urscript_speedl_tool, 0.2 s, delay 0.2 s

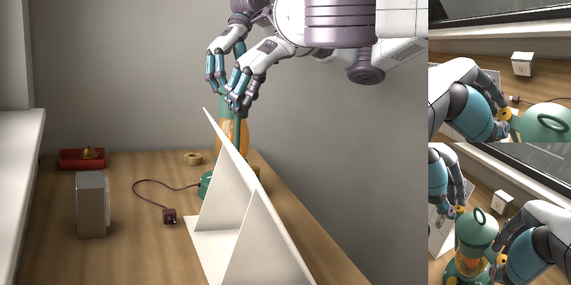R 55 335 1513, 16 96 -22, -80 0 -60, 21, tips 22 37 153, 33 78 154, 9 79 154. L 76 336 1357, -22 96 17, 62 0 78, 21, tips 21 -39 152, 34 -80 154, 9 -79 154. Base. Camera 598, 1 30 95, 100 -3 0

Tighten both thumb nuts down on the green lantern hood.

speedl(in_tool([-0.001, 0.002, 0.002, -0.23, 0.00, 0.80]), a=5) # right
rq_move(248) # right
set_thumb([0.000, 0.000, 0.000]) # right
set_index([0.000, 0.000, 0.000]) # right
set_middle([-0.004, -0.005, 0.002]) # right
speedl(in_tool([0.000, -0.013, 0.007, -0.30, 0.00, 1.05]), a=5) # left
rq_move(250) # left
set_thumb([-0.001, 0.023, 0.007]) # left
set_index([0.000, 0.000, 0.000]) # left
set_middle([0.000, 0.001, 0.005]) # left
set_base([0.000, 0.000, 0.00])
